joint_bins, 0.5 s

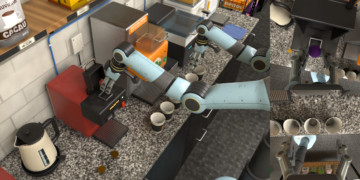R joints 27 0 81 0 -108 0, 515 -241 200, 0 0 -100, 0 -100 0, 104. L joints 54 5 56 0 -88 7, 707 307 340, 37 7 -93, 18 -98 0, 35. Torso joints 749. Camera 99 959 1177, 41 -59 -70, -82 -57 0

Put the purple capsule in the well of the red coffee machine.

128 128 128 128 128 128 255 138 128 98 127 148 127 63 128
